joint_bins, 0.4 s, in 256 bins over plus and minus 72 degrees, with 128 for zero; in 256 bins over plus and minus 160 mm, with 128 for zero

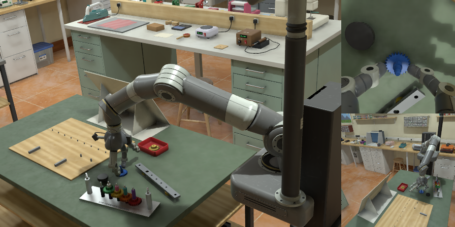R joints -35 57 -36 75 17 69 40, 707 161 34, 0 0 -100, 42 -91 0, 37, tips 0 -33 175, 30 124 157, 0 27 178, -30 125 157. Torso joints 781. Base. Camera -591 1182 1042, 63 -65 -43, -74 -66 -8

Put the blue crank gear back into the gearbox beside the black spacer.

128 128 128 128 128 128 128 39 128 132 128 128 128 128 128 123 128 128 128 128 128 128 128 128
